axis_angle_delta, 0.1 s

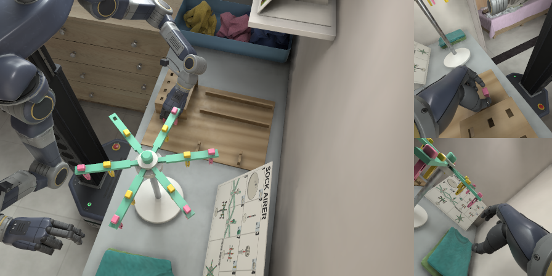R 254 -476 1056, 59 -2 -81, 79 21 57, 70, tips 15 4 125, 24 89 126, 6 89 125, -10 40 66, -21 39 60. L 306 96 865, -37 2 -93, 6 100 0, 18, tips 15 -24 125, 15 -70 126, 6 -43 74, -10 -40 66, -21 -39 59. Base. Camera 623 -575 1893, -10 50 -86, 97 25 3

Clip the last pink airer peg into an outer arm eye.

right position: 0.0 0.0 0.0; gripper: 7.1; thumb: 0.0 0.0 0.0; index: 0.0 0.0 0.0; middle: 0.0 0.0 0.0; ring: 0.0 0.0 0.0; little: 0.0 0.0 0.0
left position: 0.0 0.0 0.0; rotation: -0.52 -0.81 -0.27 0.1; gripper: 1.6; thumb: 0.0 -0.3 0.0; index: 0.0 0.3 0.0; middle: 0.0 0.0 0.0; ring: 0.0 0.0 0.0; little: 0.0 0.0 0.0
base: 0.0 0.0 0.0
